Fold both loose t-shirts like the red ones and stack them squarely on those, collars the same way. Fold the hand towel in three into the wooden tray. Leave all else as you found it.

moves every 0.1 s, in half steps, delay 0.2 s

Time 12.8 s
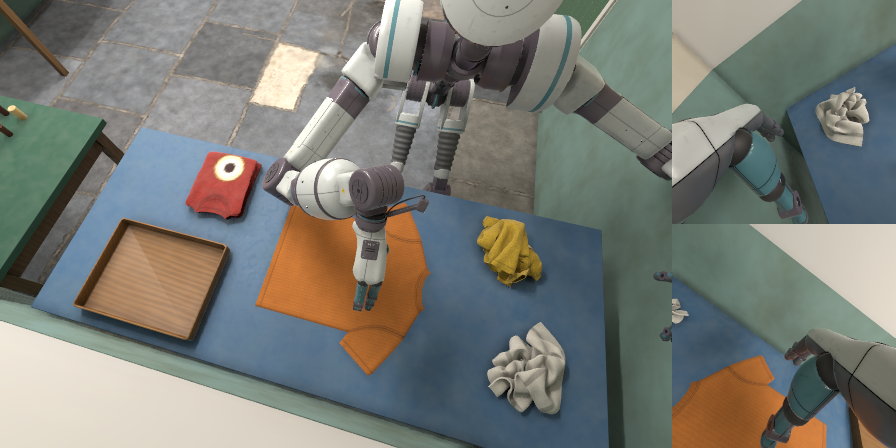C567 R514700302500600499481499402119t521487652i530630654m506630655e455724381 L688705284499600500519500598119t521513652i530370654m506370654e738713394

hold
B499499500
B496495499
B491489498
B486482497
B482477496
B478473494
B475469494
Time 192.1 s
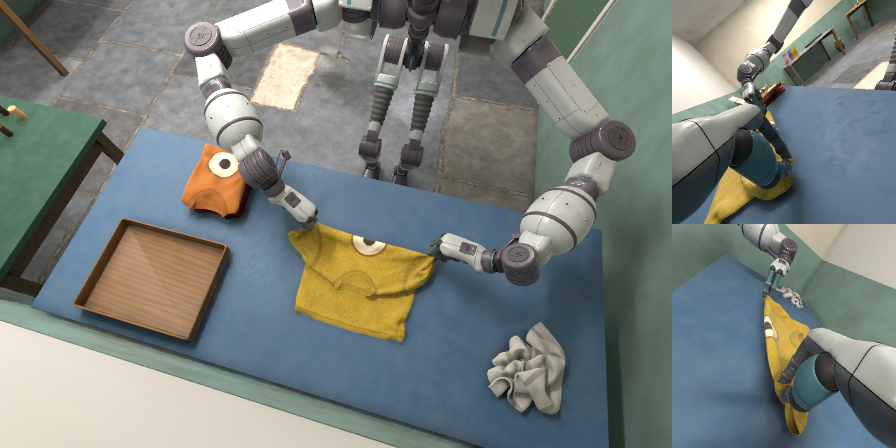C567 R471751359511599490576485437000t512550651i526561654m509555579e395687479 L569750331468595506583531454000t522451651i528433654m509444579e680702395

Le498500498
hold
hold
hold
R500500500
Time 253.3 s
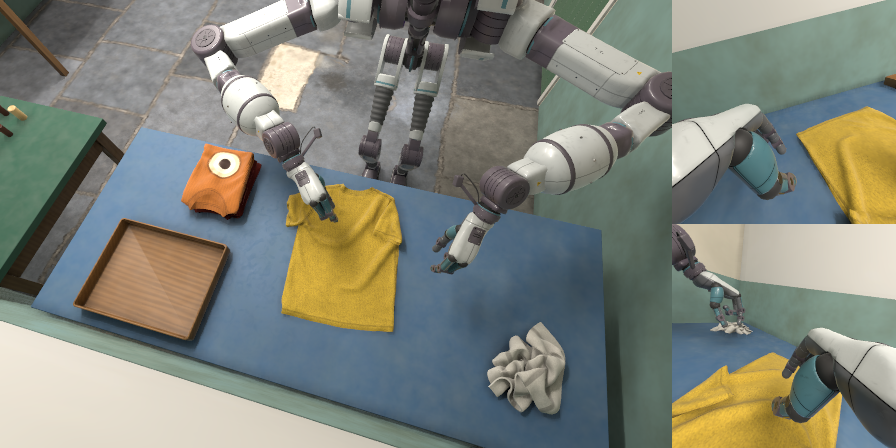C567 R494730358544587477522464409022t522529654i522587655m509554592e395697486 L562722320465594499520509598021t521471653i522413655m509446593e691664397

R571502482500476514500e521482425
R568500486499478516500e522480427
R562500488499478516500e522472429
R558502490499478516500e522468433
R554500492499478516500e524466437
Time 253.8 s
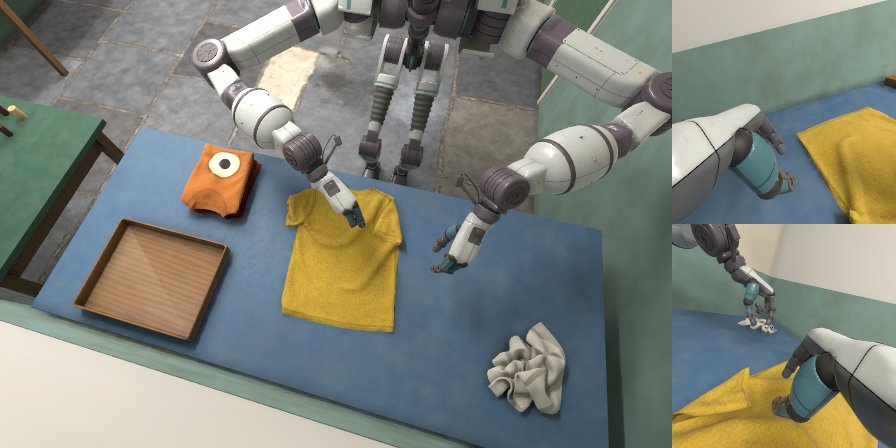C567 R511731354536592485544469416022t522529654i522587655m509554592e400693467 L562722320465594499520509598021t521471653i522413655m509446593e691664397

R552500494499480516500e526466439
R548500496499480516500e526466443
R544502495499482516500e526462445
R538500495499482516500e526460449
R534500497499482516500e526460453
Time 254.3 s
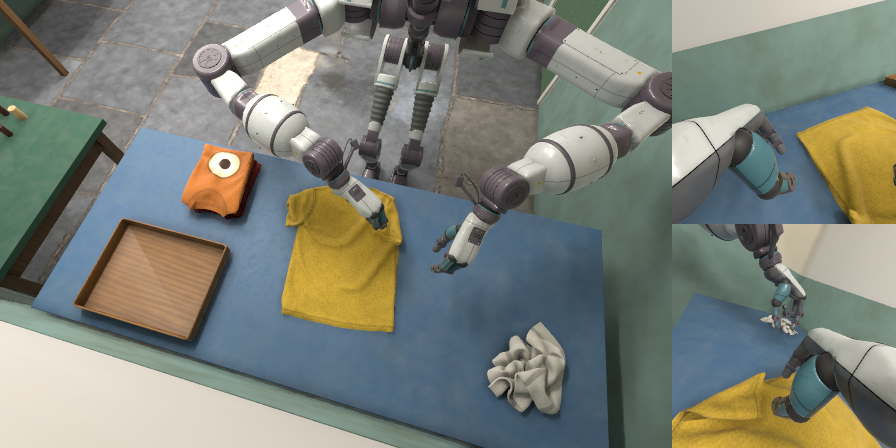C567 R524731353525596490563476426022t522529654i522587655m509554592e407684452 L562722320465594499520509598021t521471653i522413655m509446593e691664397

R530500499499484516500e523458459
R526502499499486516500e523462463
R524500499499486516500e523462465
R520500499500486514500e523466469
R518500499500488512500e521468473
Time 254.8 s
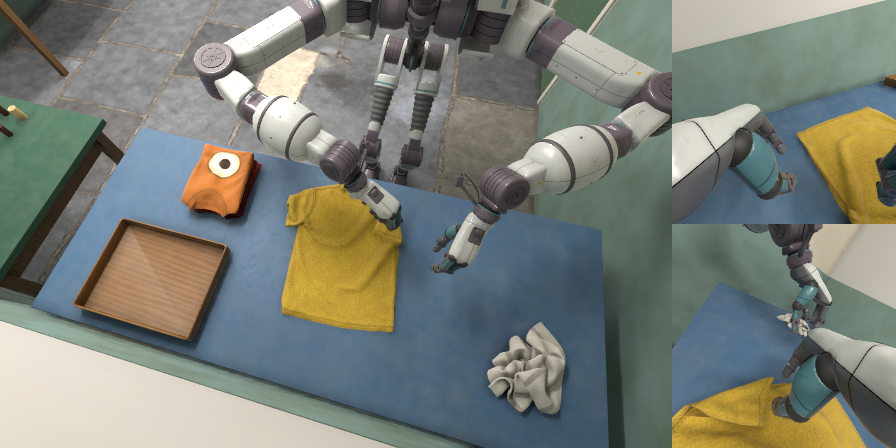C567 R531732352512599492575485436022t522529654i522587655m509554592e413674441 L562722320465594499520509598021t521471653i522413655m509446593e691664397

R514500498500490512500e521468475
R512500500500490512500e517470479
R510500500500490510500e515474482
R508498498500492508500e515476484
R506498498500494508500e510478488
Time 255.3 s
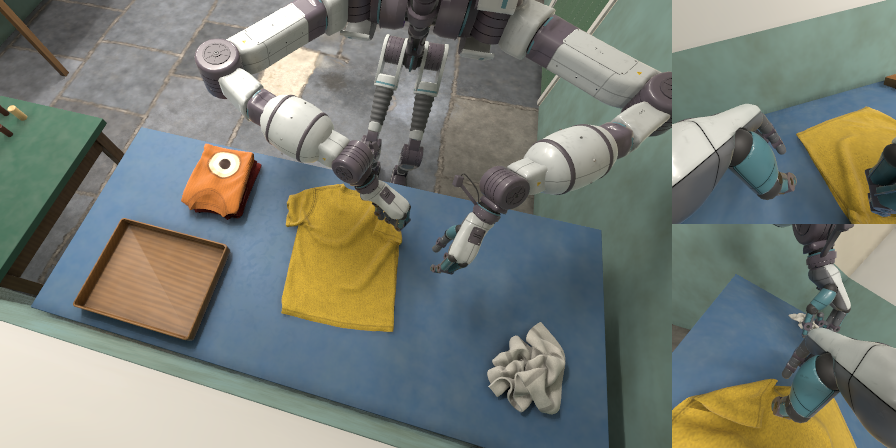C567 R534732352503600492582493443022t522529654i522587655m509554592e418667435 L562722320465594499520509598021t521471653i522413655m509446593e691665397

R504500500500496508500
R504502500500496506500
R502498498500496504500e504486496
Re504488496
R500500500
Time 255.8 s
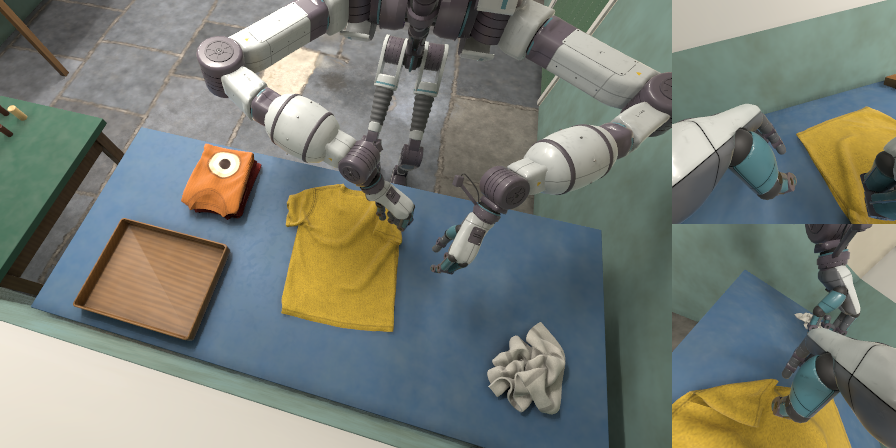C567 R535732352498600492585498447022t522529654i522587655m509554592e420663432 L562722320465594499520509598021t521471653i522413655m509446593e691664397

hold
hold
hold
L485510481502500500500
L471520461504500502500
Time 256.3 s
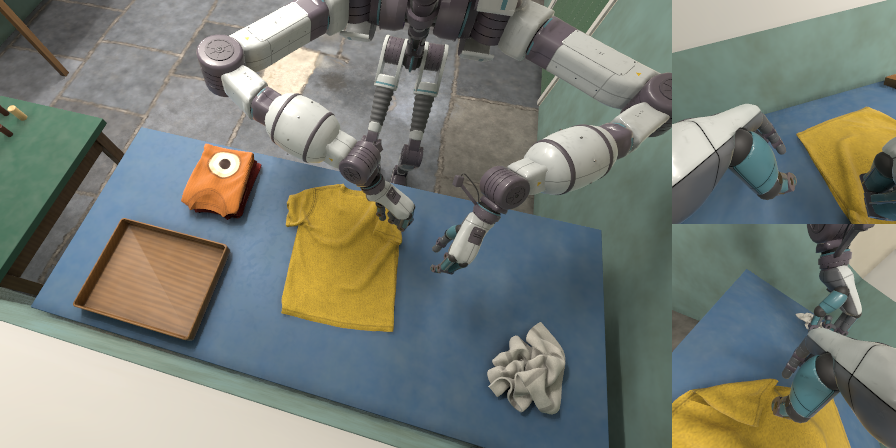C567 R535732352497600492585498447022t522529654i522587655m509554592e420662432 L562722320465594499520509598021t521471653i522413655m509446593e691665397

L460526443504498504500t500497500i500504500m500500499e451506460
R500504498 L458528437504498504500t500499500i500501500m499500500e445506458
R506510496498496502500 L454528434502498504500t500498500i500503500m500500499e439508456
R512522496496492502500i500501500 L454534434504496504500t500500501i500499500m500500501e439516458
R514526494496490504500 L452534434i499500500e437518460
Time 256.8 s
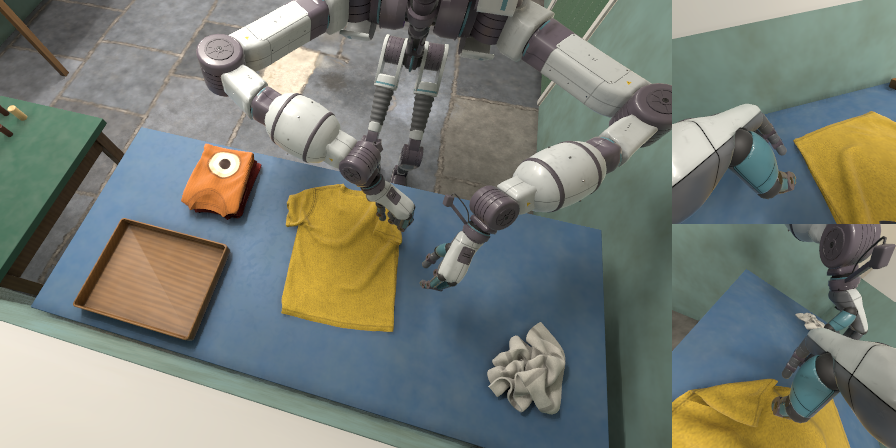C567 R535733352497600492585498448022t522529654i522587655m509554592e421662432 L553728307462593502519506598018t521469653i523415655m508446593e679666388

R514530492496490504500t500499500 L454538436502498504500i500499500e439520464
R516532491496490504500 L456544444502498504500e439524466
R516532491496490502500 L460552451504498504500t500500499e445526472
R518532495496490502500t500499500i500501500 L461558459504498502500
R516530493494490504500 L467562465
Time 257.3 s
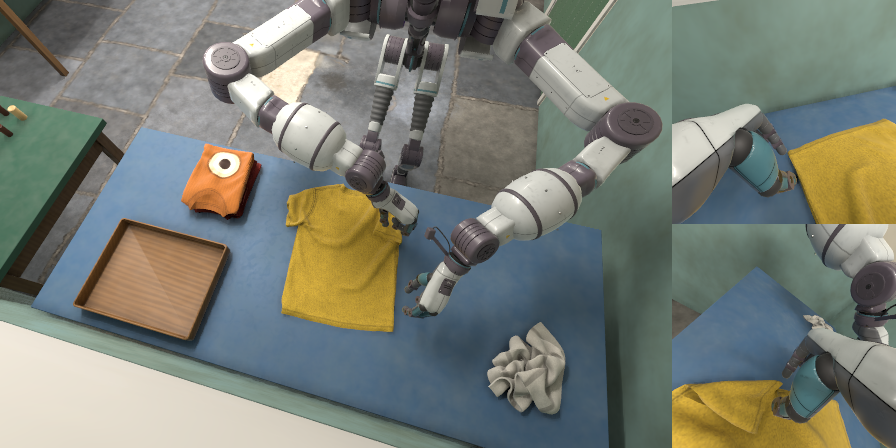C567 R539740350495599488590499456023t521528654i522588655m509554592e425665428 L541738292459591505518502598019t521469654i523414655m509446593e663672379

R514528492494490504500 L469560469502498502500
R514524494496492502500 L475554473
R510516498498494502500 L485534483
L494514494500500500500
hold
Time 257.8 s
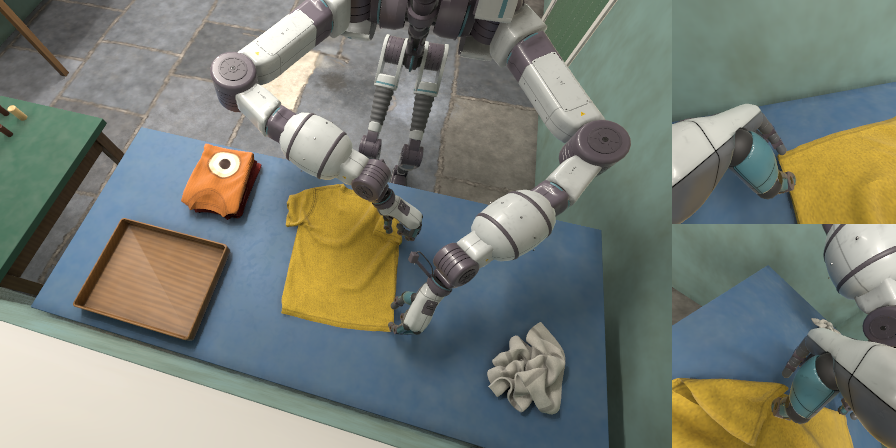C567 R543747348493599484593500463024t521527654i522589655m509554593e428669424 L534751285458591507517500599019t521469653i523414655m509446593e652679375

hold
R498508502 L500506502e500496500
R498516502 L500512500
R498520502 L498514500
R500518502 L498514500
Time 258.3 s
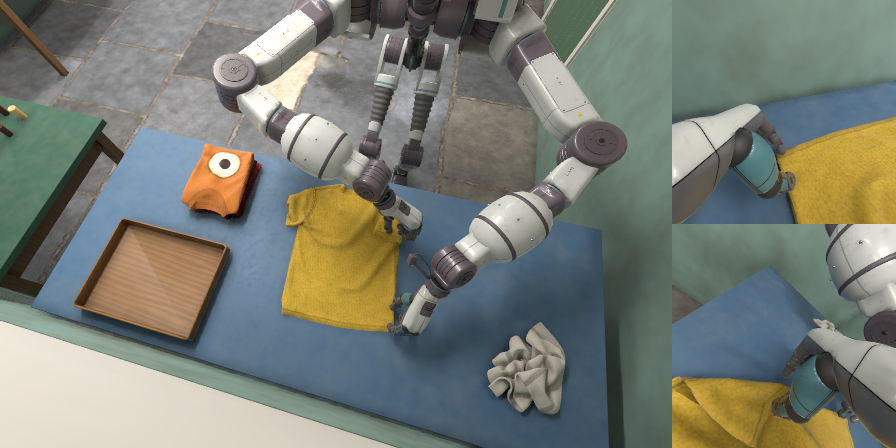C567 R542748348493598484593500463024t521527654i522589655m509554593e428670425 L534752285458591507517500599019t521469653i523414655m509446593e652679374

R500520502 L498514500
R500520504 L500514500
R500520504 L500514500
R500518502 L498512502
R498512500 L498508502
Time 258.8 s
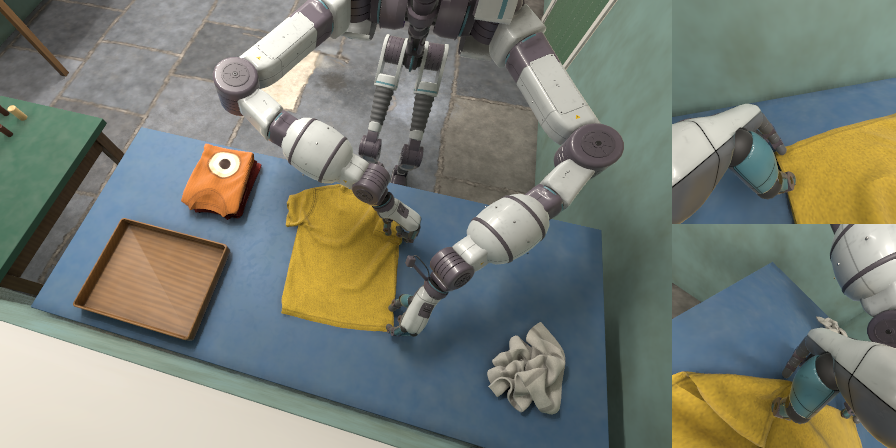C567 R542753349493598484593500463024t521527654i522589655m509554593e428673425 L533756285458591507517500599019t521469653i523414655m509446593e651681374

R498504500
Lt500501501i500501500
hold
hold
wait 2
R500502498 Li499500500
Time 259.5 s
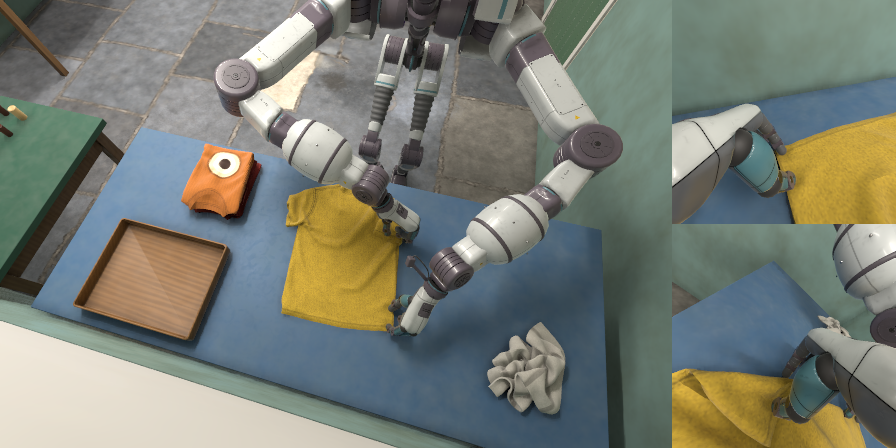C567 R542755349493598484593500463024t521527654i522589655m509554593e428674425 L533756285458591507517500599018t521469653i522415655m509446593e651681374

hold
Lt499502500
hold
Lt499503500
hold
L500506504
Rt500503499i500497499 L500506506t499500500i500501500m500500499
Rt500507499i500494499m500500498 L500506508t500495499i501506499m500500498
Rt500504500i500497500m500500501 L500506508t501488497i502513497m500500496
Rt500502500i500498500m500501500 L502506506t502481496i503519495m500501496
Rt501508499i501492499m500500498 L502506504t502479494i503520494m500500496
Rt500501500i500498500m500500501 L502502504t501484495i502514495m500500496
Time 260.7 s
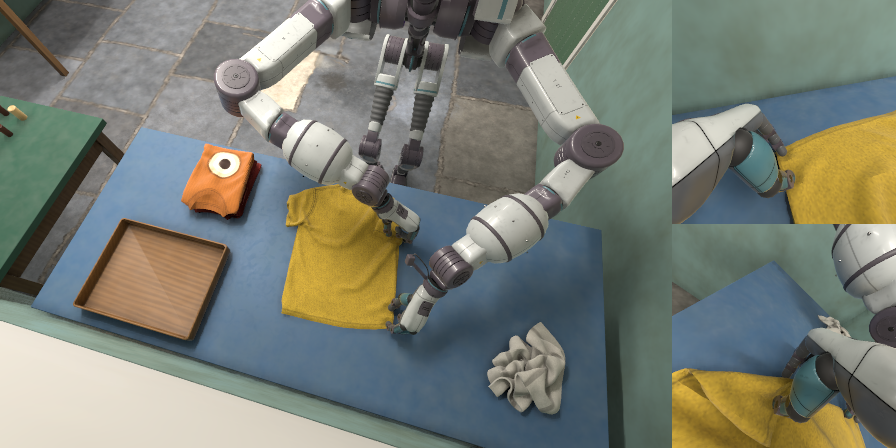C567 R542755349493598484593500463017t521532653i523585654m509554592e428674425 L533756286458591507517500599007t522462651i524423653m509446590e652682375

Rt499503500i500497500 L500500506t500488496i502511496m500500496
Rt499501501i500499501 L500500506i502511497m500500496
L500500506t500488496i502512496m500500496
Rt500504500i500496500 L502500506t500487496i502513496m500500496
Rt500505500i500495500 L502502506t500485495i502514495m500500496
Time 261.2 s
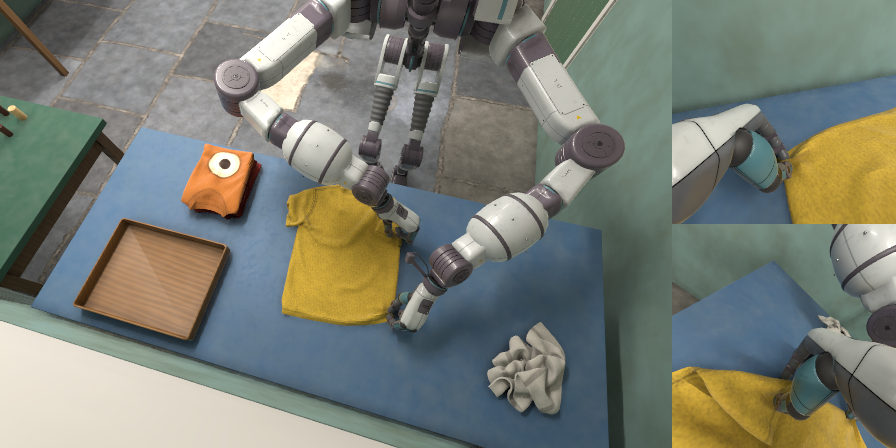C567 R542755349493598484593500463011t521536653i523581655m509554593e428674425 L534757287458591507517500599000t523452650i525432652m509446584e653682375

Rt500505500i501495500 L502502506m500499497
Rt500504500i500496500 L500502506t501484494i503516494m500499498e502494500
Rt500505500i501495500 L500502506m500498498
Rt501508498i501492498m500500498 L500502506t501483494
Rt502516495i503484495m500499496
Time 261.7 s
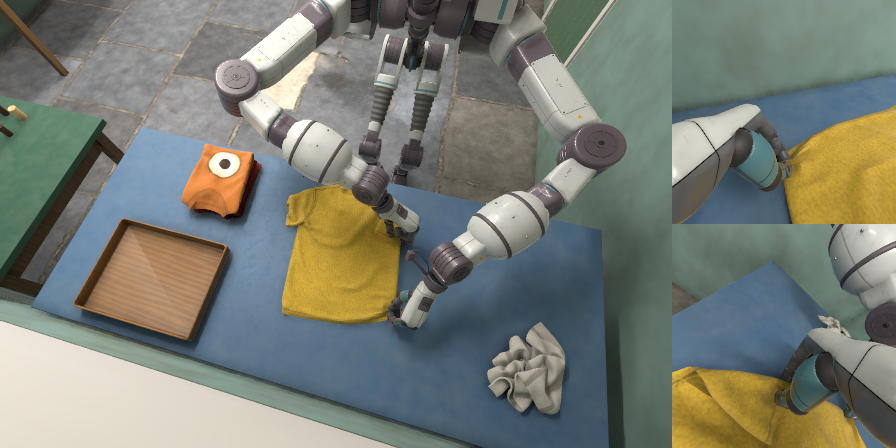C567 R542755349493598484593500463002t521542653i524574655m509554593e428674425 L534757289458591507517500599000t523452651i525432652m509445580e654681375

Rt502519493i503482493 Li502516494
Rt501513495i502487495m500500496
Rt501519493i503482493m500500496
Rt502520492i504481492m500500496 Lt501482493i503517493
Ri504480492m500500496
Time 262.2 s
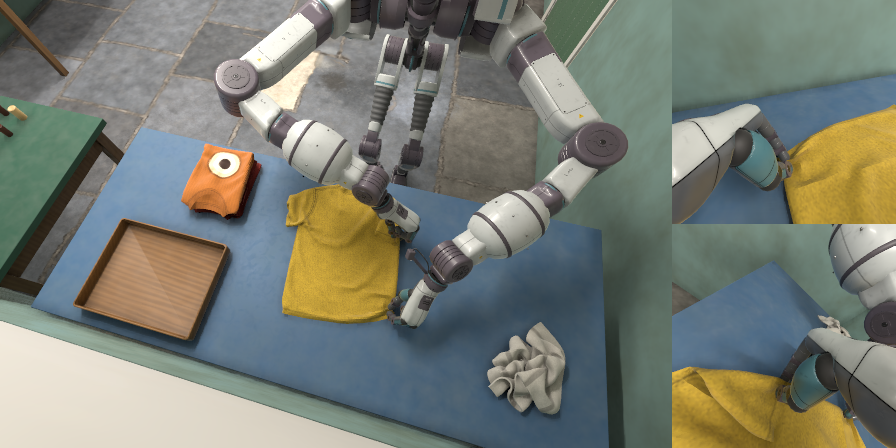C567 R542755349493598484593500463000t522548652i525568654m509553589e428674425 L534757289458591507517500599000t523452651i525432653m509444578e654681375

Rm500500496
Rt501520492m500500496
Rt501521492i501480491m500500496
Rm500501497
Rm500501498
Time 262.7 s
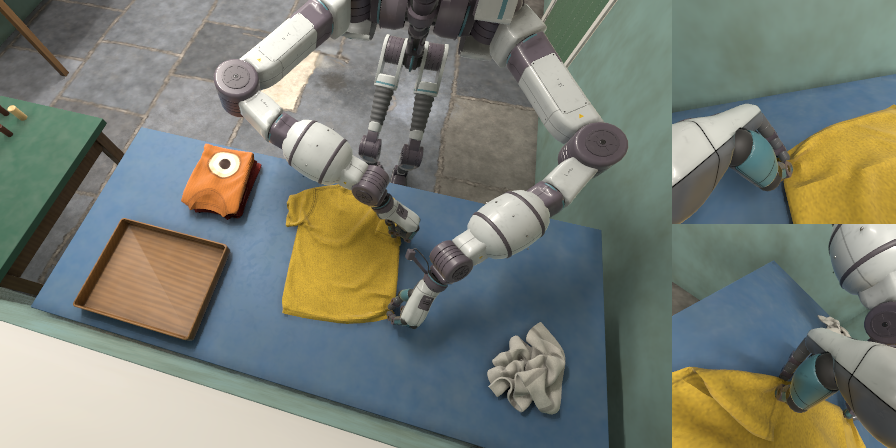C567 R542755349493598484593500463000t523548652i528568654m509553582e428674425 L534757289458591507517500599000t523453651i525432653m509444578e654681375

Rm500502498
hold
hold
R496482500500500494500e492492508 L498490500498500492500
R494466500498500488500e479492519 L494478500497500484500
R488456502497500484500e469494529 L488468502495500478500
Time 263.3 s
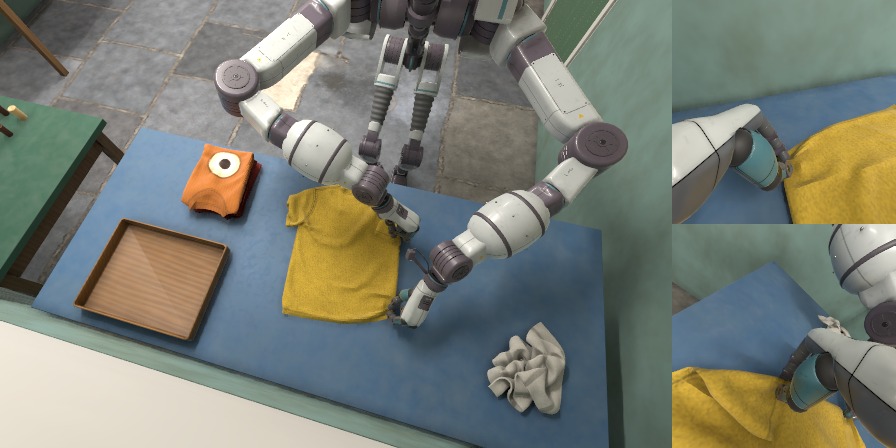C567 R542754349494599484593499463000t523548652i527568654m509556579e427674425 L534756289460591507517500599000t523453651i525432653m509444578e654680375

R484460505497500484500 L484470501497500478500
R478462503498500486500 L482470501497500478500
R476464503498500486500 L478472501497500478500
R472468505499500484500 L476476501497500478500
R468468507499500484500 L472478503497500478500
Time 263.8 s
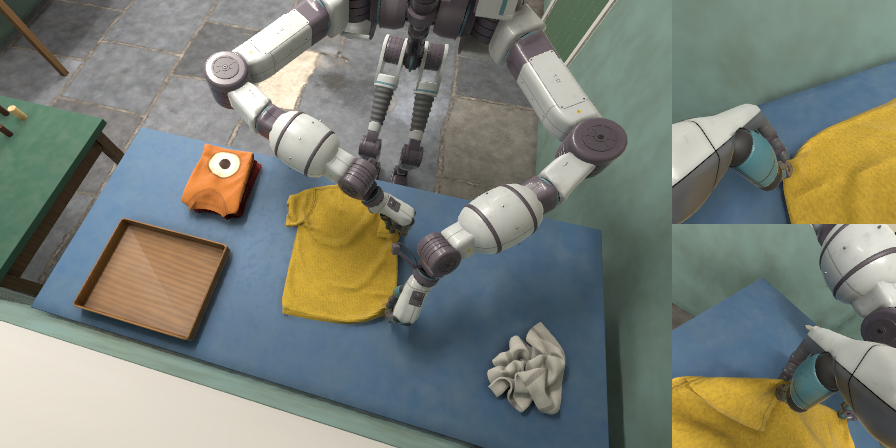C567 R538743350507598481592487463000t523548652i527568654m509556579e420673433 L531749290477597504517500599000t523453651i525432653m509444578e646673372

R464474509499500484500 L470478503495500478500e446470486
R462478509496500486500 L468480505495500478500e444466488
R458482509496500486500 L466484503497500478500
R456484509498500486500 L464488505497500478500
R456492509499500484500e470526549 L464492503497500480500
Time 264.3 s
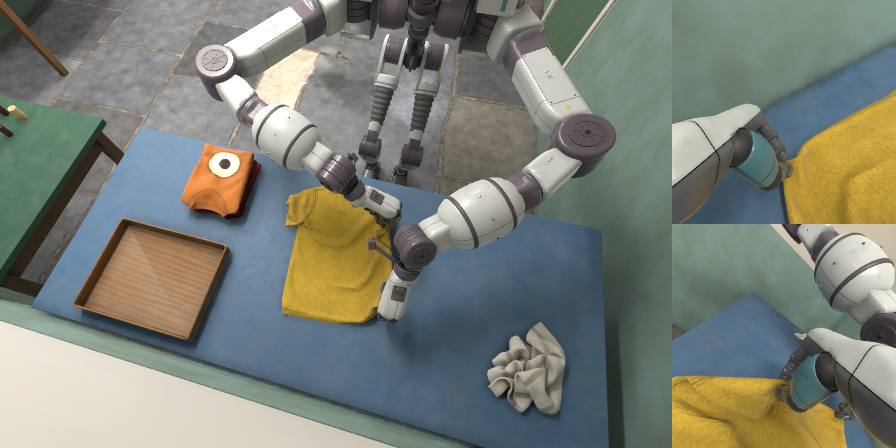C567 R530736352520596479589474464000t523548652i527568654m509556579e411678445 L524744291495600500517500599000t523453651i525432653m509444578e632666369

R456496509499500484500 L462494505497500480500
R454500508498500486500 L462498505497500478500
R454506510498500486500 L462500505497500478500
R454510508497500484500 L462504505495500478500e424490497
R456514509497500484500 L464506505495500478500e424492499
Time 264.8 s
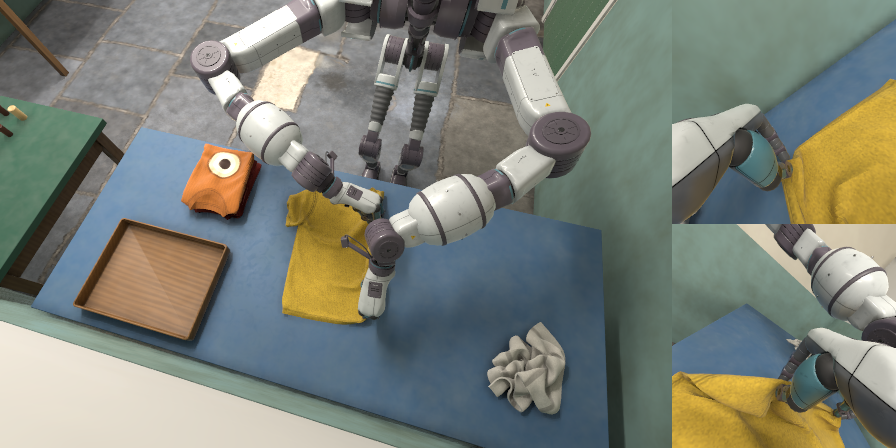C567 R519735354532592477585462464000t523548652i527568654m509556579e404686457 L516743292514599498517500599000t523453651i525432653m509444578e615663367

R458520509498500486500 L464510505495500478500e426494504
R462522509498500486500 L468512503497500480500
R466528509498500486500 L470516503497500480500
R470530507498500486500 L474520503497500480500
R480520503498500490500 L482512503496502486500
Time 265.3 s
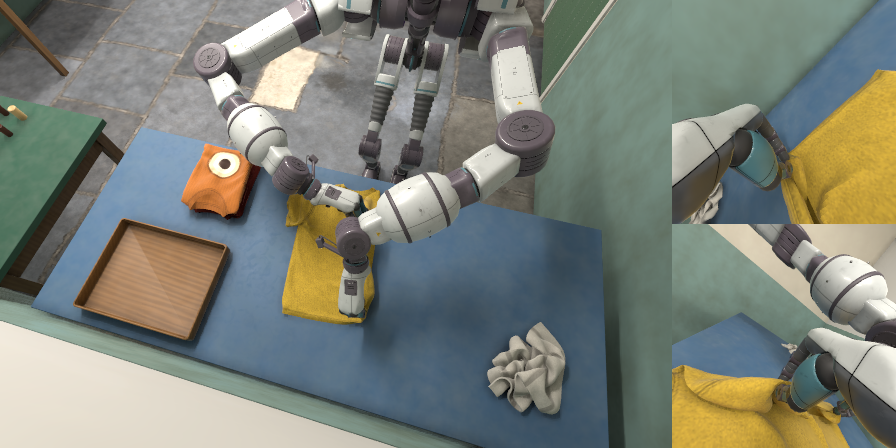C567 R509740356543587475580450465000t523548652i527568654m509556579e401697469 L508746293531595495516500599000t523453651i525432653m509444578e597662368

L492504502
hold
hold
hold
R498502500
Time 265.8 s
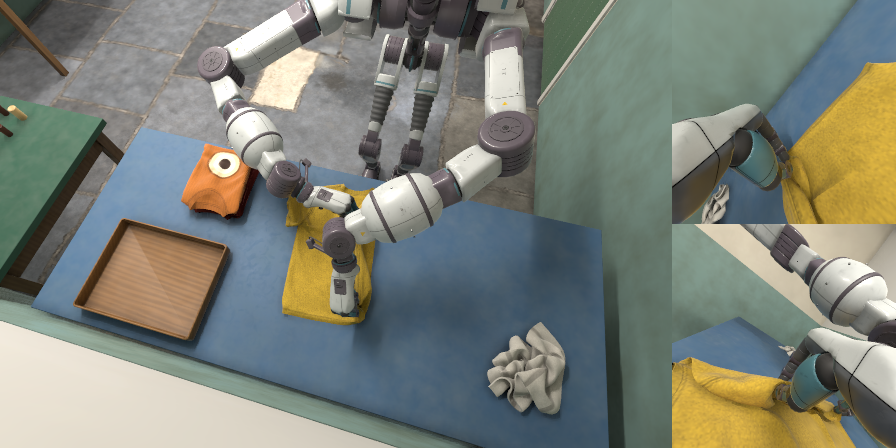C567 R507742357547584475577447466000t523548652i527568654m509556579e401702472 L506747293537593493517500599000t523453651i525432653m509444578e592663369

L498502500
R498502502
hold
L500500498
hold
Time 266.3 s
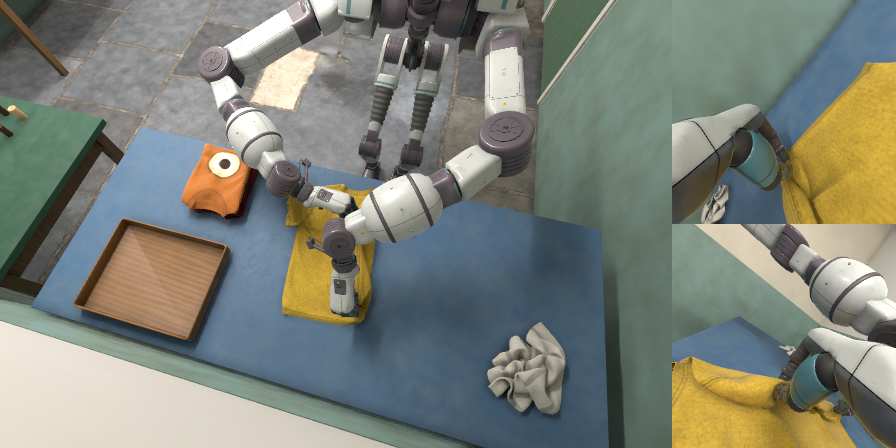C567 R506742357547584475577447466000t523548652i527568654m509556579e401702472 L506748293537593493517500599000t523453651i525432653m509444578e592663368

hold
R500512500500500496500 L498508500498500494500
R498524500498500492500e504524508 L496516500498500488500
R496532500498500490500 L492522502499500484500
R494532500498500488500 L492522500497500484500
